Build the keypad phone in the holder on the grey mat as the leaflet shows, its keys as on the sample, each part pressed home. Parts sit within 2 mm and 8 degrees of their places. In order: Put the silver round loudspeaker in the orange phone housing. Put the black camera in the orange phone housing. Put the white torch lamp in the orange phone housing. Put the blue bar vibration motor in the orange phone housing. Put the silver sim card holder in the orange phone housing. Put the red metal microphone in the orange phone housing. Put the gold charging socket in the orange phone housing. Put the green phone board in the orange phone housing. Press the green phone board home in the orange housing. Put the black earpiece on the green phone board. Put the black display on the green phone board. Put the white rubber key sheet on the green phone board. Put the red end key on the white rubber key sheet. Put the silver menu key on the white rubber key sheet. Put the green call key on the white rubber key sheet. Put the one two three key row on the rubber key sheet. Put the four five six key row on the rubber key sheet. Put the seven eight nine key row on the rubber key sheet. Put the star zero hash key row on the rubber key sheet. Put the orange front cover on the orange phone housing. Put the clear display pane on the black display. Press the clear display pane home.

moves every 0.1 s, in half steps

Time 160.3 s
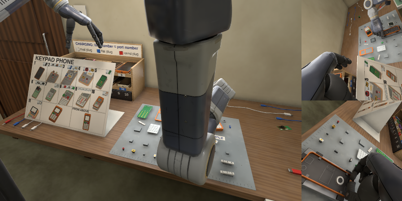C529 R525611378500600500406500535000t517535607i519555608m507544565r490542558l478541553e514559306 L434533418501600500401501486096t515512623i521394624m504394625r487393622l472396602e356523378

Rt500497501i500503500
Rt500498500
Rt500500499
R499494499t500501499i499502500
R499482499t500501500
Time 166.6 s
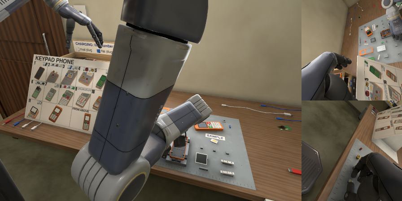C529 R501615356500600500405500530004t518534606i518560607m506544574r490540566l478539559e482555293 L434533418501600500401501486096t515512623i521394624m504394625r487393622l472396602e356523378

hold
Rt500504500i500496500
Ri500495500
hold
Rt500497500i500499500
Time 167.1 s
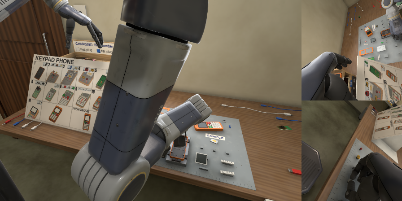C529 R501615356500600500405500530000t517537607i519555609m506544574r490540566l478539559e482555293 L434533418501600500401501486096t515512623i521394624m504394625r487393622l472396602e356523378

Rt500500498i500498498m500500499r500500499l501501499
Rt500503498i501495497m500500497r500500497l501500497
Rl501500497
Rm500500497r500500497l501500497
Rt501504498m500500497r500500497l501500497
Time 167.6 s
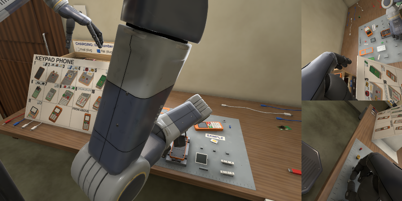C529 R501615356500600500405500530000t517536606i519554608m506544570r490540563l479539556e482555293 L434533418501600500401501486096t515512623i521394624m504394625r487393622l472396602e356523378

Rm500500497
Rm500500497r500500497l500500498
R500496497
R500488497i501497499m500500497r500501498l500501499
R504478499500502500500
